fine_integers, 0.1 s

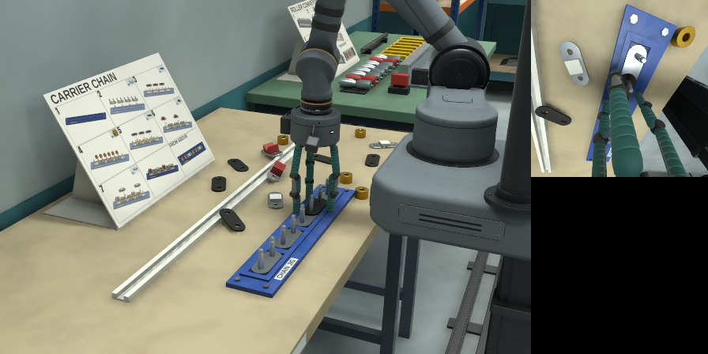R 348 -103 878, 1 1 -100, -51 -86 -1, 66. Base. Camera -92 1107 1471, 38 -84 -39, -91 -41 0
34768,-10296,87841,-30234,8236,-119,6562,0,0,0

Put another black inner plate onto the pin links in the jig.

34767,-10301,88155,-30300,8113,-166,6558,0,0,0
